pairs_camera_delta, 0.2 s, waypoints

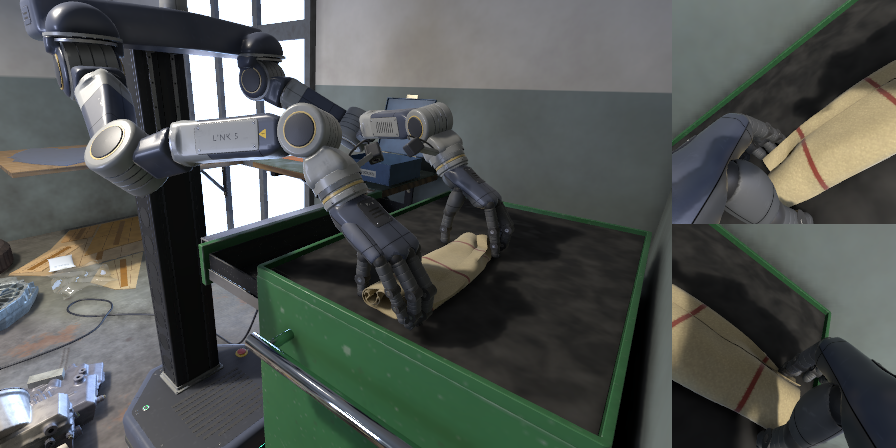R 69 97 486, 3 93 36, 75 22 -62, 69, tips 15 7 126, 21 86 129, 4 97 125, -13 96 122, -28 96 106. L 245 33 677, -3 96 29, -75 -21 62, 79, tips 15 -2 125, 21 -98 126, 4 -93 125, -12 -94 122, -28 -94 107. Base. Camera 1233, 3 -94 -34

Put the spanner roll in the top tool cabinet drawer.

R: position x=+0 y=+3 z=+0 rotation rx=-0.2 ry=+0.0 rz=-0.1 grip=-16 thumb thumb_x=+0 thumb_y=+8 thumb_z=+0 index index_x=+0 index_y=+2 index_z=-2 middle middle_x=+0 middle_y=-2 middle_z=+0 ring ring_x=+0 ring_y=-2 ring_z=+0 little little_x=+0 little_y=-1 little_z=+1 | L: position x=+0 y=+1 z=+0 rotation rx=+0.0 ry=+0.0 rz=+0.1 grip=-9 thumb thumb_x=+0 thumb_y=+1 thumb_z=-1 index index_x=+0 index_y=+2 index_z=-1 middle middle_x=+0 middle_y=+1 middle_z=+0 ring ring_x=+0 ring_y=+1 ring_z=+0 little little_x=+0 little_y=-1 little_z=+0 | base forward=+0 left=+0 turn_left=+0.0
